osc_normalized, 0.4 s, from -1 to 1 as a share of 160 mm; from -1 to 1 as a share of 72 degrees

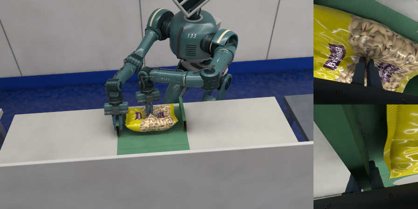R 662 31 39, 31 30 -90, -71 70 -1, 16. L 503 96 53, 15 21 -96, -81 59 0, 6. Base. Camera 1322 916 1123, -55 -52 -66, -66 75 -4

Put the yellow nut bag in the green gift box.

[0.000, 0.000, 0.000, 0.000, 0.000, 0.000, 0.99, 0.011, 0.006, 0.026, 0.000, -0.003, 0.002, 0.90, 0.000, 0.000, 0.000]
